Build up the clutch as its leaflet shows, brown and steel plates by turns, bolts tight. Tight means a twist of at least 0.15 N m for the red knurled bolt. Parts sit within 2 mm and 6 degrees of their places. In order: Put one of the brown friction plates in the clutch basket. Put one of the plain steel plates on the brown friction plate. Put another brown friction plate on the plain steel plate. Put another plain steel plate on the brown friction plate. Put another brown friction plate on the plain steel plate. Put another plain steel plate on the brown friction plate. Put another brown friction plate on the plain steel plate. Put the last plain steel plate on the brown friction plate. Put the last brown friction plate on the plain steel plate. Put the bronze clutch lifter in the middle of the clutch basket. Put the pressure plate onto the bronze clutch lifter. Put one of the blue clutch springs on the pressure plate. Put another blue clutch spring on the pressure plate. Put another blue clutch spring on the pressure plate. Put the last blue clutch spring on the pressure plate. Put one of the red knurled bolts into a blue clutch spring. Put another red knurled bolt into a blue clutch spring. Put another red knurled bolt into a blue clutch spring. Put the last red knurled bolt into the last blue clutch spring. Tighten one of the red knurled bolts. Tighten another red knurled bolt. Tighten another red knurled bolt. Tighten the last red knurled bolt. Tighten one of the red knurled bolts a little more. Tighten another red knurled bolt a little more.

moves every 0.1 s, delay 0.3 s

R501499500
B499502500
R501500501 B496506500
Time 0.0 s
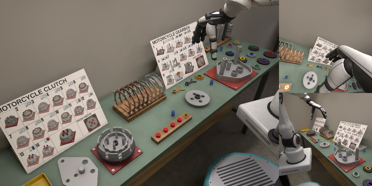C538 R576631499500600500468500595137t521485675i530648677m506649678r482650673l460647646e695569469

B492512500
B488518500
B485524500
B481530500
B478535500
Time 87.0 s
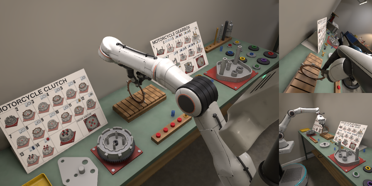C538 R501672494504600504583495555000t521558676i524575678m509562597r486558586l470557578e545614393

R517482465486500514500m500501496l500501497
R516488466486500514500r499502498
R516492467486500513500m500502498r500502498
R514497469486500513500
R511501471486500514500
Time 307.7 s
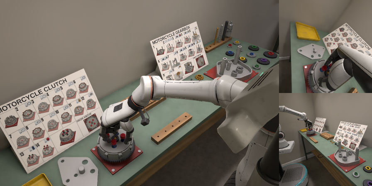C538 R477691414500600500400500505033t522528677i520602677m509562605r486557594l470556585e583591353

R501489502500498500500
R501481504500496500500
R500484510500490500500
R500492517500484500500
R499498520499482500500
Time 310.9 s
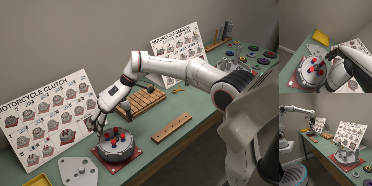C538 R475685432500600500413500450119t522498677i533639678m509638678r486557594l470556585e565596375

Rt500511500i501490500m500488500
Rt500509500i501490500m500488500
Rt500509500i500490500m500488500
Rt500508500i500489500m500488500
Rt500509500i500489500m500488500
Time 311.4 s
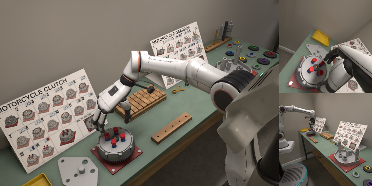C538 R475685432500600500413500450085t522514677i534622678m509618678r486557594l470556585e565596375

Rt500509500i500488500m500488500
Rt500509500i500487500m500488500
Rt500510500i500487500m500489500
Rt500511500m500494500
Rt500511500i500493500m500497500
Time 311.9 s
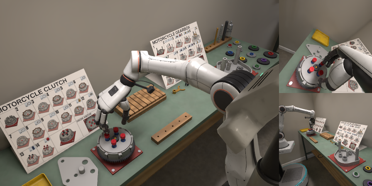C538 R475685432500600500413500450051t522528677i534603679m509598678r486557594l470556585e565596375

Rt500503499i500496499m500497499l500500499
Rt500506498i499494499m500496499r500501497l500500497
R501501500t499502500i500499500m501500500r500500501l501500500
R501509500m500502500r500500501l501500501
R502516500
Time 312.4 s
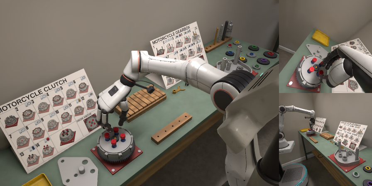C538 R475685432500600500413500450028t522541676i534590678m509590677r486557593l469556583e565596375

R502514500
R503507500
Ri500502500
R501501499i500503500
hold
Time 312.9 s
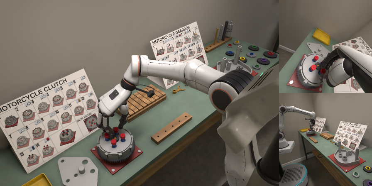C538 R476691432500600499413500450027t521542677i534589678m509591678r486557594l470556584e564597376

Ri500504501
Rt500505499i500500501m500497500
Rt500506500i500498501m500496501
Ri500497501m500496501
Rt500499500i500495500m500495500
Ri500494500m500494500
Ri500494500m500494500
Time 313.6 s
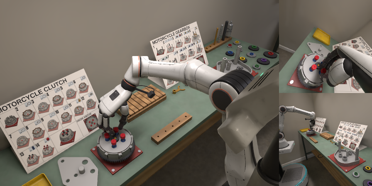C538 R476691432500600499413500450021t521546677i533587678m509588678r486557594l470556584e564597376

Ri500499500m500494500
Rm500494499
R502499500500501500500t500502500i500497499m500498499
R501499500500508500500t501514496i499491497m500494496r500500497l500500498
R501499500500515500500t503524492i498486495m499489494r500500496l500500496
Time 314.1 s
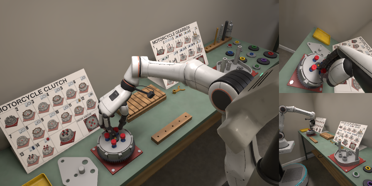C538 R476691432500600499413500450016t521544677i534582679m509580679r486557594l470556584e564597376

R501499500501518500500t504532488i497483494m499485492r500500496l501500496
R501498499501518501500m499486493r500500496l501501496
R501498499501518501500r500500496l501501497
R501498499501518501500r500501496l501501497
R501497499501518500500t508530489r500501496l500501497
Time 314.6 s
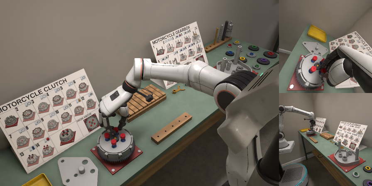C538 R475691432501600499404500471010t520548676i535579678m509578677r486557589l470556580e569594370

R501497500501518500500
R500498500501518500500r499501496l500501497
R500498500501518500500
R500498500501518500500t510531489i495486494r500501497l500501498
R500498500501518500500
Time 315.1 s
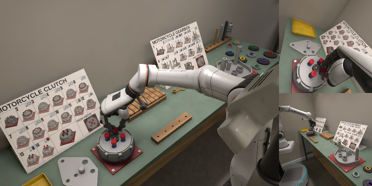C538 R475691432500600499400500504009t517548676i535578678m509578677r486558583l470558575e574592363

R501498500501518500500t511531489r500502499l500501499
R501498501501518500500
R501498501501518500500t512531489r499502499
R501498501501518500500
R501498500501519500500
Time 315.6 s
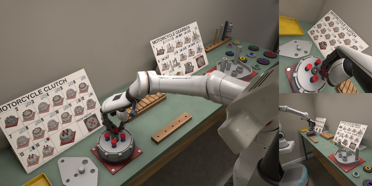C538 R475691432500600499407500537009t517548676i534578678m508578677r486560580l469559572e578591357

R501497500501519500500t514531489i496485494
R502497501501519500500
R502497501501518499500
R501497501500518499500t516531488
R501497501500519499500
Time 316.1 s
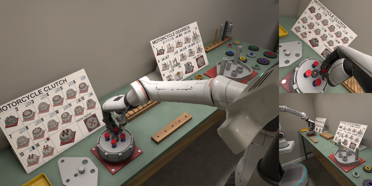C538 R475691432499600499425500566009t516548676i533578678m509579677r486561580l469560572e581591354

R501497501500519500500
R501498501501518500500
R502498501501514499500t518531488i496484493m499485493
R502498501500510499500
R501499500500500500500t520531488
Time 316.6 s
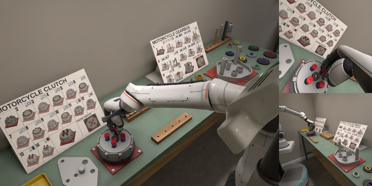C538 R475691432499600500450500587009t515548675i533578678m509579677r486561580l469560572e579591354

hold
hold
Rt521532488
hold
Rt516528491i497486494m499487494
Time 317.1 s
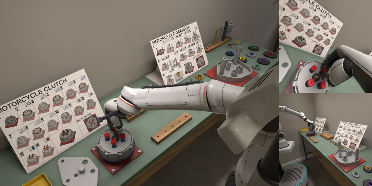C538 R475691432499600501456499590009t515548675i533578678m508579677r486561580l469560572e579591354

R501499500499498500500t509513497i498493498m500494498
R501499500500494500500t500499500i500501500m501500500
R501499501500493500500m500501500
R502499501500494500500t500499500i500502500m500502500
R501499500500495500500t501499500i499502500m500503500
R501498500500496501500t501497500i499504500m500504500
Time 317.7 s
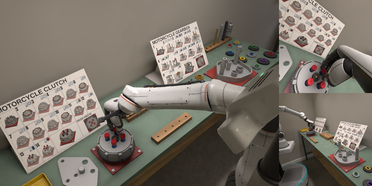C538 R475691433499600501449499586013t514546676i534579678m508580678r486561580l469560572e579591354

R501495501t504493500i500512500m500509500r500500504l501497504
R501492500t505494500i500509500r500498505l500498504
R501489493500498500500t504499500r500497510l501497507
R500487483500495499500t502503500i500501500l501499504
R500490472499492499500r500501505
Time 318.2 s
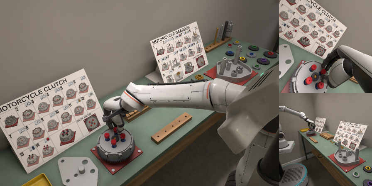C538 R475689433498600501444499583030t518539676i533590678m508589678r486560583l469557576e581591354

R500495464499490499500t501501500r500500503l500500502
R500499468499491500500r500500503l500500502
R500500478499493500500l500500502
R501501489r500499501l501500502
R501500496499498500500r500499501l501500502
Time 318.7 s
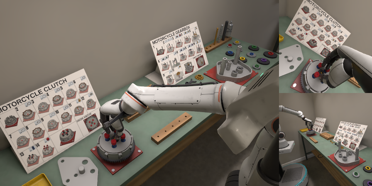C538 R474685420500600501434499575028t521542676i533591678m508591678r486558592l469556581e586591350

R501506498m501501500l501500502
R502514500l501499502
R502515500
R502509501
R502505500m500502501
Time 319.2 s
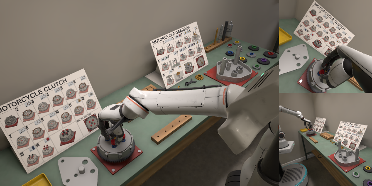C538 R474689415500600500430500571029t521541676i533591678m509591678r486557594l470556584e588591349

R502505500m500503502
Rm500504502
hold
Ri500499500m500503502
Rt500504500i500495500m500498501
hold
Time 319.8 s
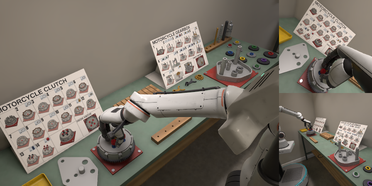C538 R475690416499600501430499571027t521542676i533591678m509588677r486557594l470555585e588591349

Ri500495500m500497501
Rt500503501i500495500m500497501
Rt500498500i500495500m500496500
Ri500495500m500495500
Ri500497500m500494500
Ri500500499m500494500
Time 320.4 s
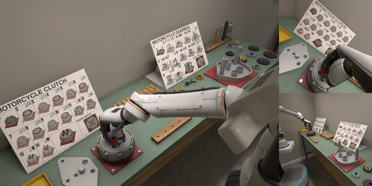C538 R475690416499600501430499571018t521545677i533583678m509585678r486557594l470555585e588591349

R502503499499506499500i500501499m500494499
R501502500499513499500t501502500i500497499m500499499
R501501500499516500500t502514497i499491498m500494497r500501497l500501497
R501500499500517500500t503525492i497486496m499489494r500500496l501500496
R501499499500517500500t503530489i496484494m499486492r500500496l501501496
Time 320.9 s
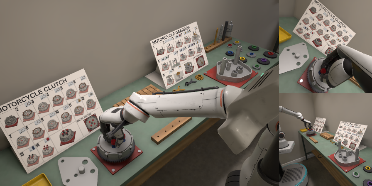C538 R475691416500600500435500576017t521543676i534582678m509578678r486557594l470555585e587591350

R501499500500517500500r500500496l501501496
R501499500500517499500t506529490i497484494m499484493r500500496l501501496
R502499500500517499500r500501496l500501497
R502499500500517499500t508529490m499483492r500501496l500501497
R501500500500517499500
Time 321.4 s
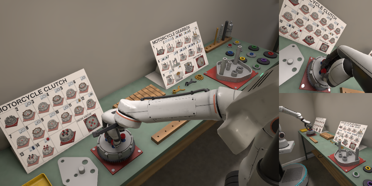C538 R474691416499600500461500592011t518547675i534579678m509579677r486557588l470557579e583591352

R501500500500517499500t510529490r500501496l500501497
R501500500500517500500
R501500500500517500500
R501500499499517499500t514529490m497483491r499502498l500501498
R501500499499513499500
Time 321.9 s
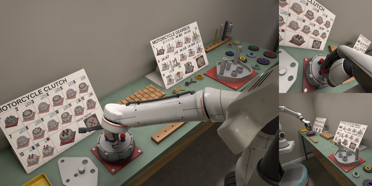C538 R475691416499600500493500600009t515548675i535577677m510578678r486558582l470558574e575591354

hold
Rt517529490r500502499
R501499500500500500500
hold
Rt518529489i496486494
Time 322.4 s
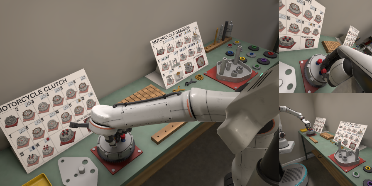C538 R475691416499600500513500599008t514548675i535576677m508578678r486560580l469559572e570592355

hold
Rt519529489i495486494
R501499500500500500500t513519494i497491496m500489494
R501499500500497500500t503504499i499498499m500497499
R501499500500494501500t500499500i501500500m500501500
R501499500500493501500t500499500i500501500m500501500
R501499500500494500500t500499500i500502500m500502500
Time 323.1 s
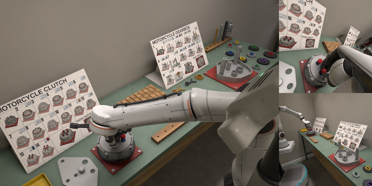C538 R475691416500600501510499599009t514548675i534577677m508578678r486561579l469559572e571592355

R501498500500496500500t501498500i500502500m500503500
R501497499500498500500t503494500i501510500m500510500r500499502l500499502
R502494499t505493501i499512500m500511500r500500505l501496504
R501490500500498500500t505496501i499509500m501507500r500499506l500499506
R500487501500496500500t504501501r500499504l501499504
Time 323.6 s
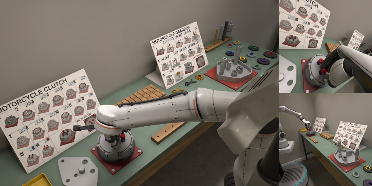C538 R474691416499600501500499600014t514545675i535580678m508581678r486561579l469559572e574592354

R500488502500492500500r500496506l501499507
R500492502500487500500i499500500r500498507
R500497502499483500500t501501500r500499506l501499505
R499498503499482501500
R499499503500481501500
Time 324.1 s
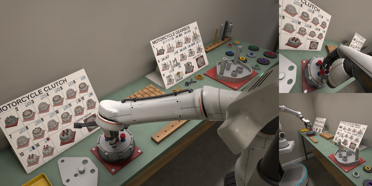C538 R474686416500600501490499599029t520541677i534591678m509591678r486558589l470556581e578591353

R499499502500481501500
R499499502500482501500
R499498503500482501500r500500501
R499498504500481501500
R499500504500481501500
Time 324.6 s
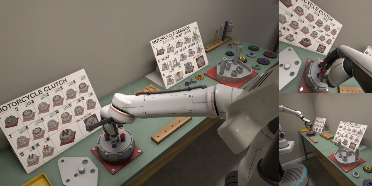C538 R473686417500600499456501590029t521541677i533591678m509591678r486558593l470555584e584591351

R499500503500481501500
R498500502500482501500
R499499502500482501500
R500499503499482501500
R499499503499481501500
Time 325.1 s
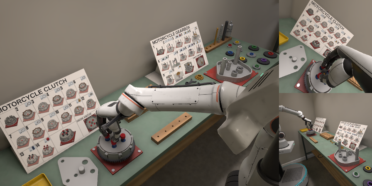C538 R472686419500600500430501571029t521542677i533591678m509591678r486557594l470555585e585591350

R499499503499481501500
R499499503500482501500
R499499503500482501500
R498500503499482500500
R497499503499481500500
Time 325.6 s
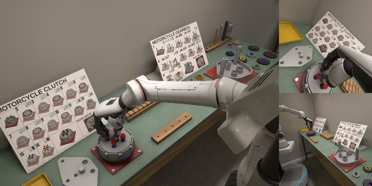C538 R470685420500600500408500539029t521542677i533591678m509591678r486557594l470555585e582591353

R498499503499481500500
R498499503499481500500
R498500503499482500500
R499500503499482500500
R499500503499482500500
